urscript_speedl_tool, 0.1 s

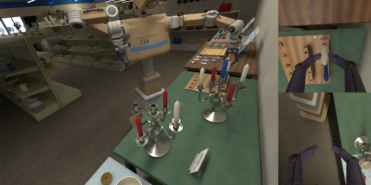R -143 306 825, 0 100 0, 63 0 -78, 38, tips 0 -28 146, 0 27 147. L 723 501 1114, 0 100 -1, 82 -1 -57, 15, tips 0 17 145, 0 -15 146. Base. Camera 637, -6 53 85, 99 12 0

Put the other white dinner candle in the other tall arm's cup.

speedl(in_tool([0.000, 0.000, 0.000, 0.00, 0.00, 0.00]), a=5) # right
rq_move(178) # right
set_thumb([0.000, 0.000, 0.000]) # right
set_index([0.000, 0.000, 0.000]) # right
speedl(in_tool([-0.005, -0.089, -0.156, 0.03, 0.00, -0.04]), a=5) # left
rq_move(254) # left
set_thumb([0.000, 0.000, 0.000]) # left
set_index([0.000, 0.000, 0.000]) # left
set_base([0.000, 0.000, 0.00])
